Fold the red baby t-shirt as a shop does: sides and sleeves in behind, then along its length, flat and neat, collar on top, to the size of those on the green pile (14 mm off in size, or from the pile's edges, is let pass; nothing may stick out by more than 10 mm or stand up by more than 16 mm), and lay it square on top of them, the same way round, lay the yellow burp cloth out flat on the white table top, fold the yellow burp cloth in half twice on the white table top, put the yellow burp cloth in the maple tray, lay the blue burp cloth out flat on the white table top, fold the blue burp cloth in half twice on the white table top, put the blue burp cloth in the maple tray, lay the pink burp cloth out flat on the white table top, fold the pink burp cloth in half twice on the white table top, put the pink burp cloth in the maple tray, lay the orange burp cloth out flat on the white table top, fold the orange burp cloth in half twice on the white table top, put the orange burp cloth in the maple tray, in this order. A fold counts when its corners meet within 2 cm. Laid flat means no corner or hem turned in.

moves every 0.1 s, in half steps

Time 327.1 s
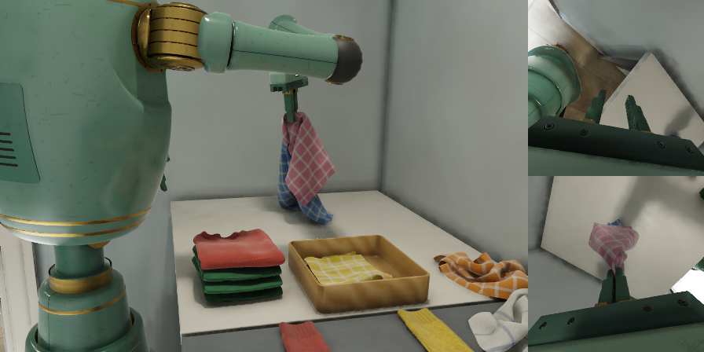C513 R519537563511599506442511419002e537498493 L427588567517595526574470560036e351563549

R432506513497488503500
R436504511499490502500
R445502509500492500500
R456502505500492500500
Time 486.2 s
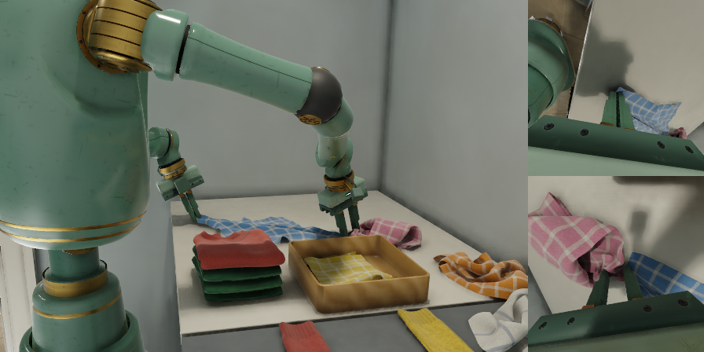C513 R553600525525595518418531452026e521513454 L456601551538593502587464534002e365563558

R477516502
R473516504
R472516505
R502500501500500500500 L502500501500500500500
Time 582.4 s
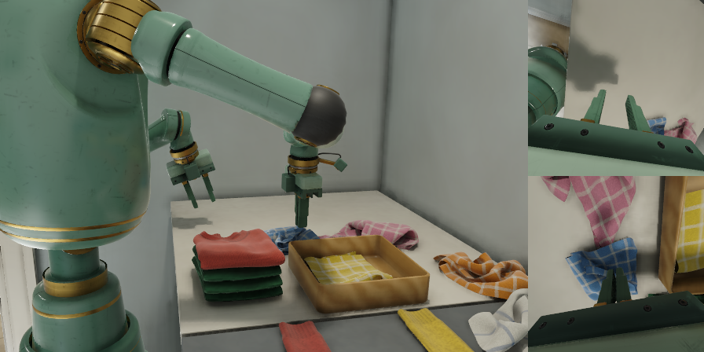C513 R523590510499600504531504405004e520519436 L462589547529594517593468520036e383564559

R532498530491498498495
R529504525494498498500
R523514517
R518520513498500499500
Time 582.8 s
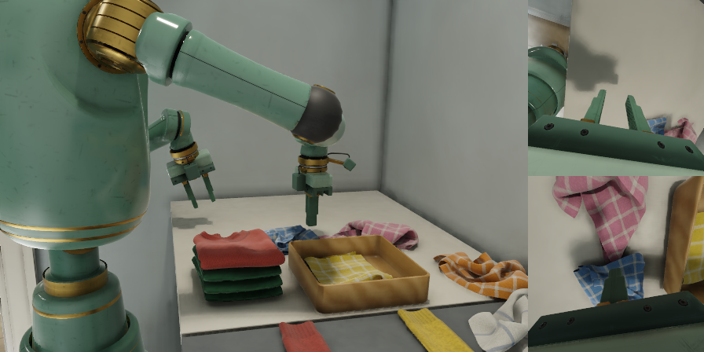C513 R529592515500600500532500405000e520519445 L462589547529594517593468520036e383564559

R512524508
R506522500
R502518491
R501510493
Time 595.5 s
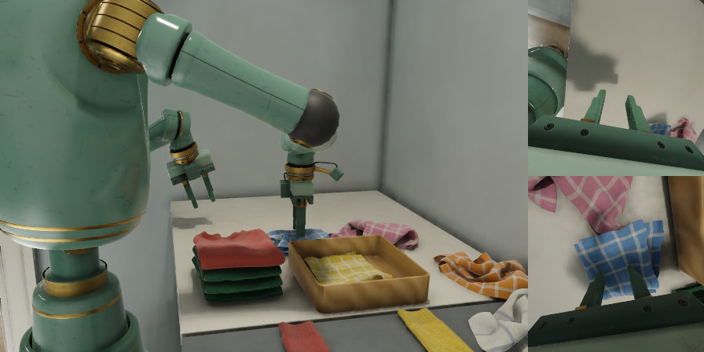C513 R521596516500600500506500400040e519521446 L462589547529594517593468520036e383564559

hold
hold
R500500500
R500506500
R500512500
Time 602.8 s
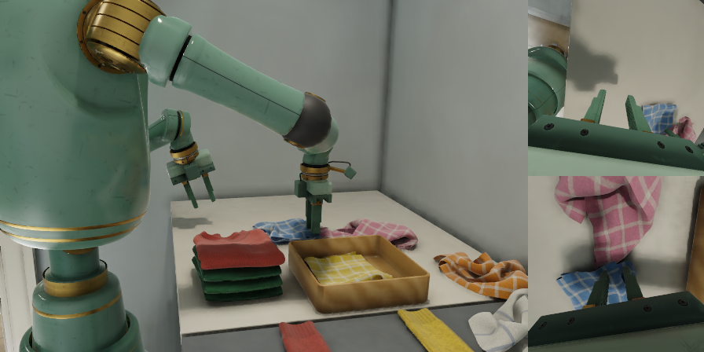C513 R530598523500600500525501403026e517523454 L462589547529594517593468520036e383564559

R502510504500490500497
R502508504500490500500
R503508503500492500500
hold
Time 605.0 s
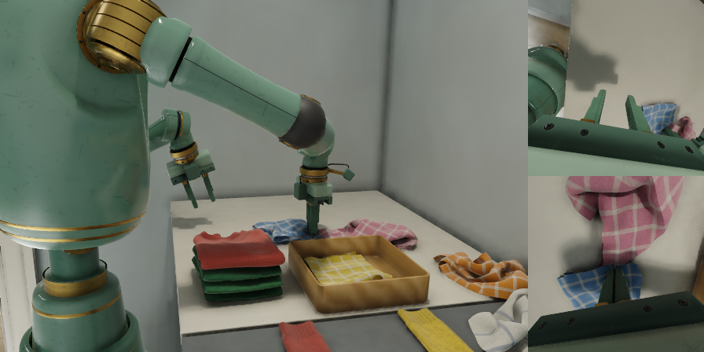C513 R530600526500600500532500405002e516524458 L462589547529594517593468520036e383564559

R500494500
R498488499
R500488497500498500500
R500488497
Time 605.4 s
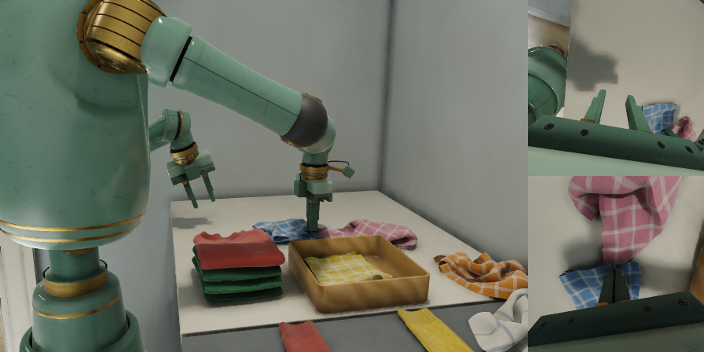C513 R530598526500600500533500406002e516524458 L462589547529594517593468520036e383564559

R501492493500504500500
R502496488500508500500
R503498484500508500500
R504500483500508500500
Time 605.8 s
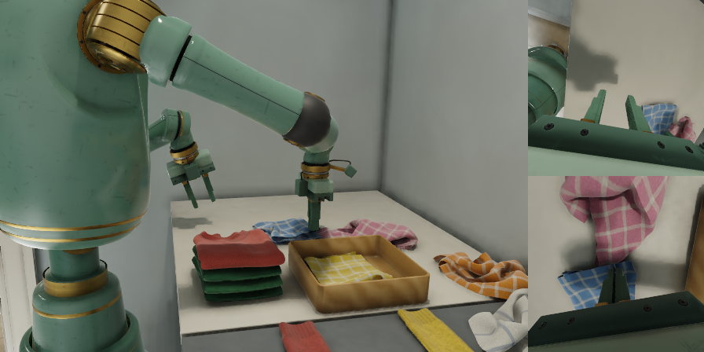C513 R531597523500600500528500404002e517523455 L462589547529594517593468520036e383564559

R503500484500508500500
R503500487500506500500
R502502491500506500500
R500504494
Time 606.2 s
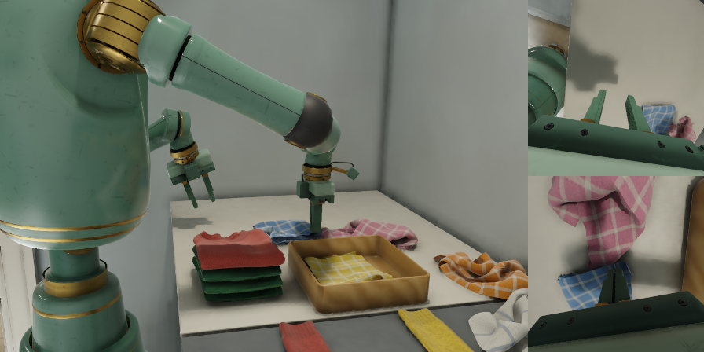C513 R531598521500600500523500403002e518523452 L462589547529594517593468520036e383564559

R500506497
R498506499
hold
hold
hold
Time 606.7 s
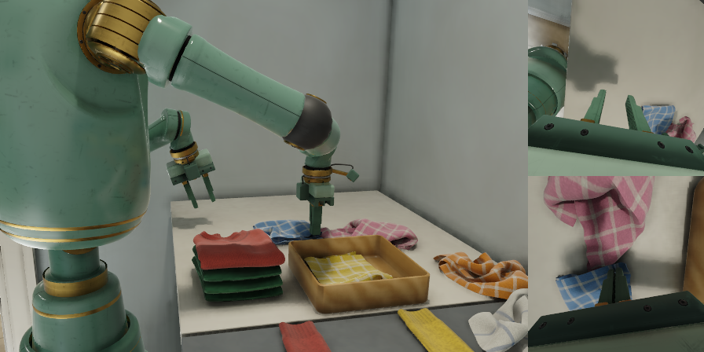C513 R531599520500600500523500403002e517524452 L462589547529594517593468520036e383564559

R500498500500500500505
R500494500500500500508e504490498
R500492497
R500492494501500498506
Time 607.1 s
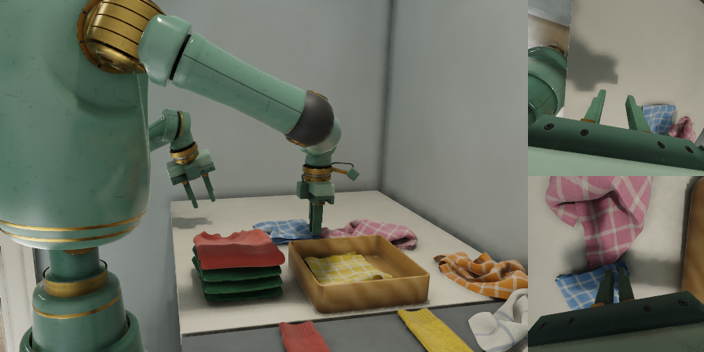C513 R531598520500600500523500403016e518522452 L462589547529594517593468520036e383564559

R501496493
R504496493500500500507
R504496493
R505498491
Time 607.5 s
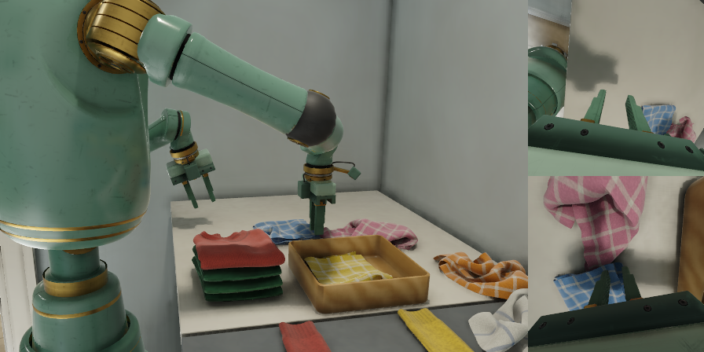C513 R532597519500600501523501403023e518522450 L462589547529594517593468520036e383564559

R506502490
R506504490
R506504490
R505504491
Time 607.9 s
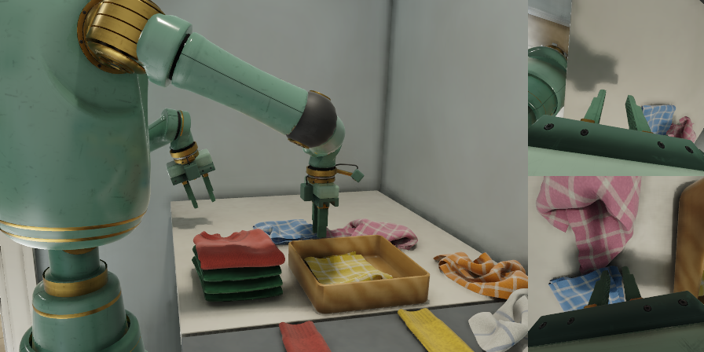C513 R533598516500600501523501403023e519522449 L462589547529594517593468520036e383564559

hold
hold
hold
R500502500
R500508497
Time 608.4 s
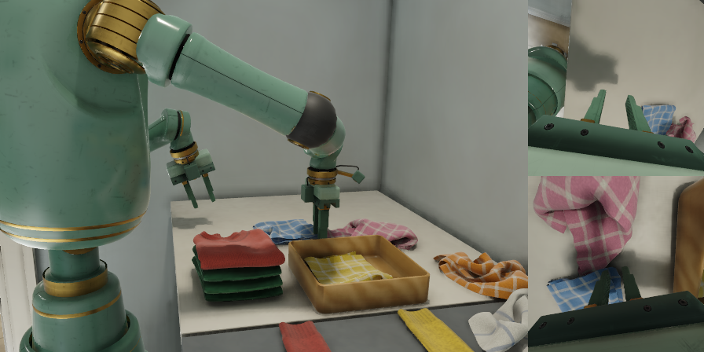C513 R534599516500600501523501403023e519522448 L462589547529594517593468520036e383564559

R500512497
R501514498
R501514498
R500512497
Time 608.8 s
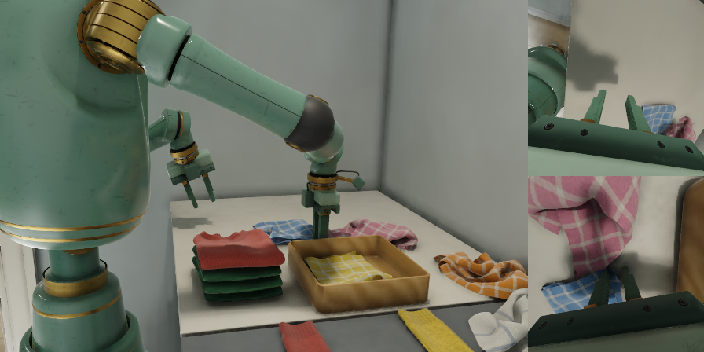C513 R534602516500600501523501403023e518524449 L462589547529594517593468520036e383564559

R500508497
R500508497
hold
R500506497
hold
R500504497
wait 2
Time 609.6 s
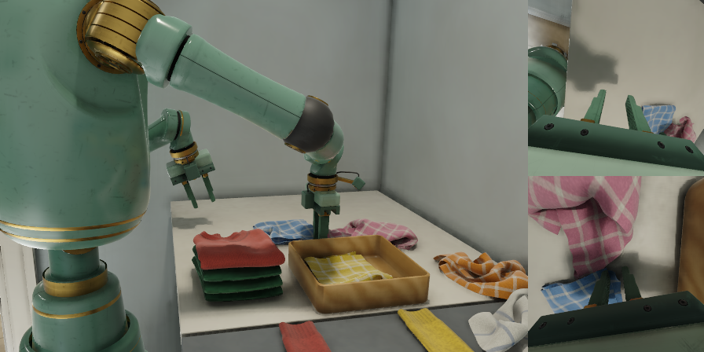C513 R534602516500600501523501403023e518524448 L462589547529594517593468520036e383564559

R501498498
R501490498
R500484500
R500480500
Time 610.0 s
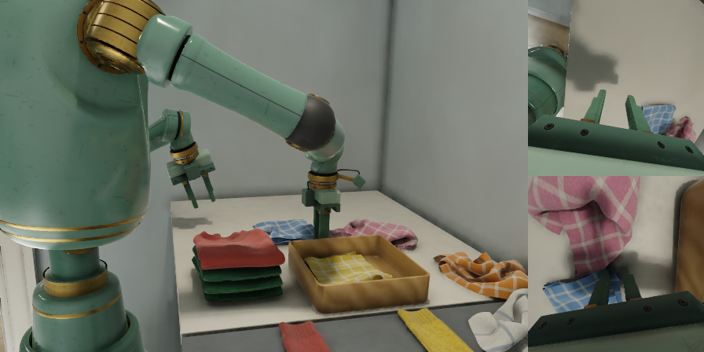C513 R534600516500600501523501403023e518523448 L462589547529594517593468520036e383564559

R500482500497500500500
R498484499499502502500
R497488500502510504500
R500490500503520505505
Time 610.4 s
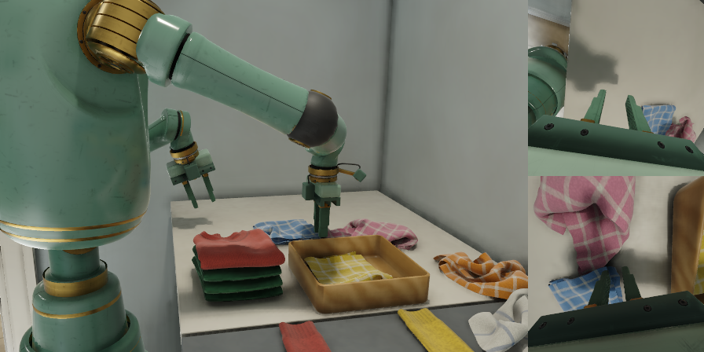C513 R534597515499600501520501402023e519522447 L462589547529594517593468520036e383564559

R500492500504526508500
R500492497505530510500
R500494497507532511500
R501494498507532511507
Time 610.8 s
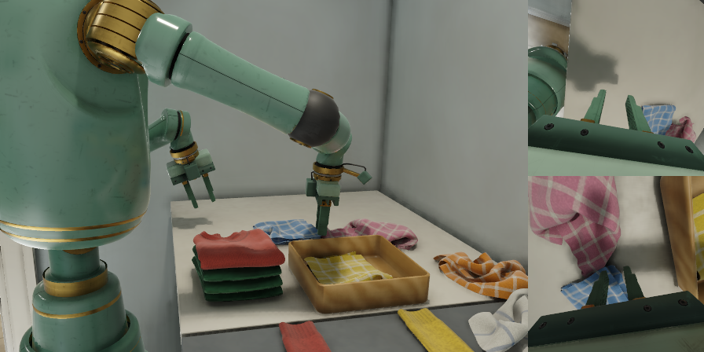C513 R534596515493600505501505400028e519521445 L462589547529594517593468520036e383564559

R500494500505532512500
R498494499505534512500
R500494497507534511500
R500494497507534511507
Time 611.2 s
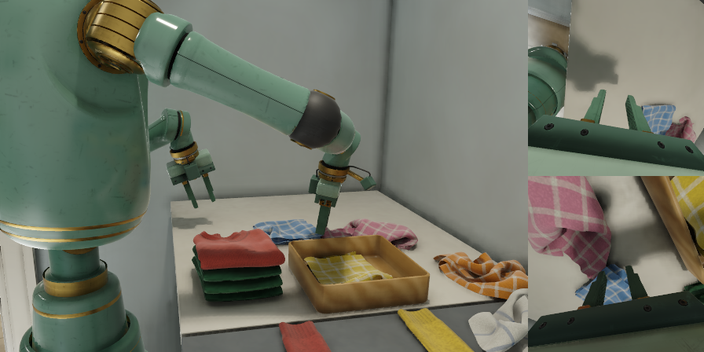C513 R534594515486598513471509405035e519521442 L462589547529594517593468520036e383564559

R498496496507534511500
R497496497507534511500
R498496499507534511500
R500496497507532511506
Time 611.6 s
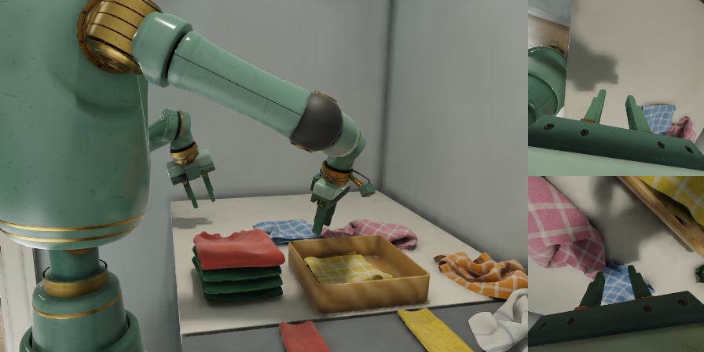C513 R534594514483596522446510416042e519522437 L462589547529594517593468520036e383564559

R498496496507532511500
R498498496507532511500
R498498499507532511500
R500498497507530511506
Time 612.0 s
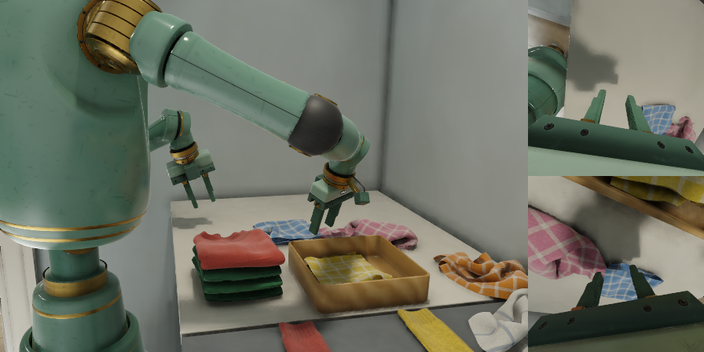C513 R534593514482593531426508433048e518522432 L462589547529594517593468520036e383564559

R500498497507528511500
R500500497505528510500
R498498499504526508500
R498498499504526508500
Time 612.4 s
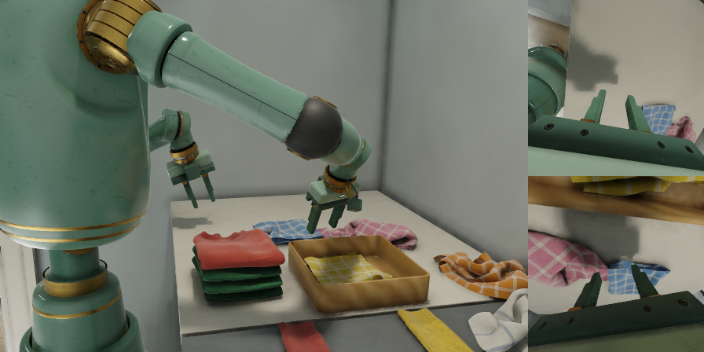C513 R534593513482590539413504450054e518523428 L462589547529594517593468520036e383564559

R500500497505524507500e499494483
R498500496505520507506
R497498497505518507500
R498498499503516505500
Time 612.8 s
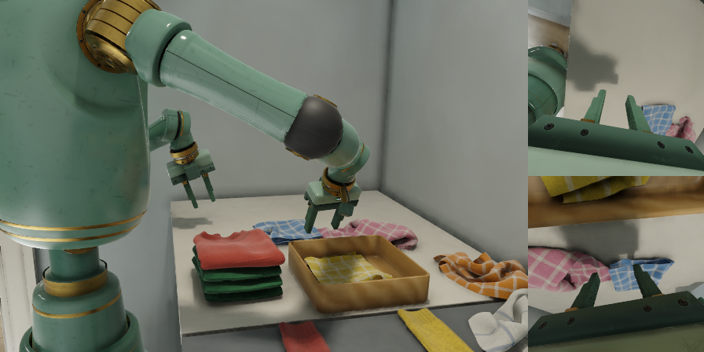C513 R533593513484588544406501466060e517522424 L462589547529594517593468520036e383563559

R500498500
R500500500502502501500
hold
R498498499
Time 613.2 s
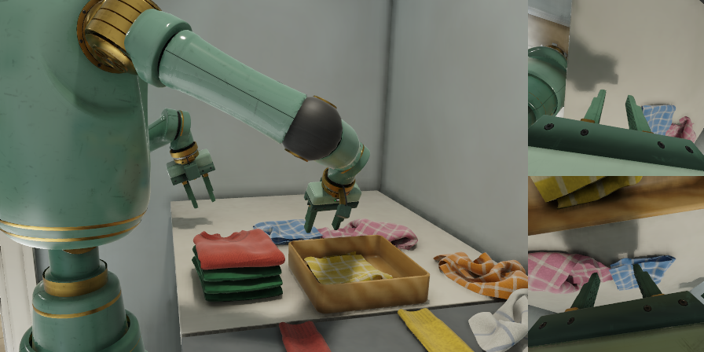C513 R534593513485587546405500469060e517522424 L462589547529594517593468520036e383563559

hold
hold
R500500500
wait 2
R500500500497494497500
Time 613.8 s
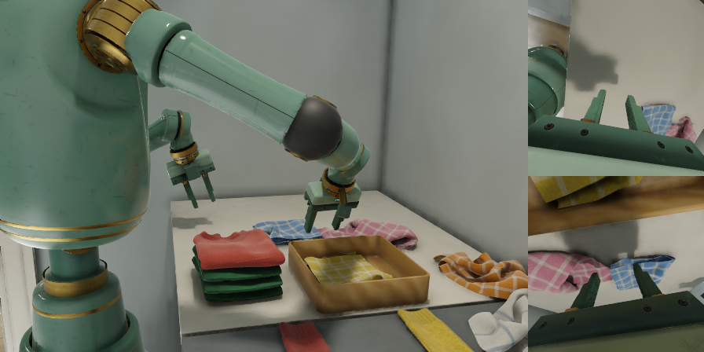C513 R534593513485587546405500469060e517522423 L462589547529594517593468520036e383563559

R500500500497486495497
R500500500497482495507
R502502501495480493500
R502502501496478492500
